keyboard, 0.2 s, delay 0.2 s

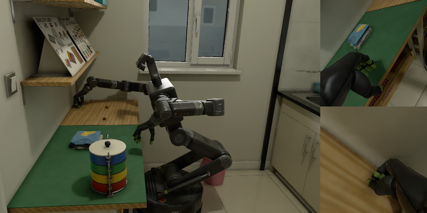R -616 685 2048, 0 100 0, -99 0 -10, 0, tips 21 46 122, 18 53 124, 4 50 124, -12 47 120, -28 50 109. L -61 635 1345, -1 100 0, 93 1 -37, 50, tips 15 -15 125, 21 -79 126, 4 -80 125, -13 -79 122, -27 -82 109. Base. Camera 700, 1 31 95, 100 -3 0

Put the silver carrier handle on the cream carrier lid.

R> d6 r16 s4 thumb -3 0 -1 ring -1 -1 0
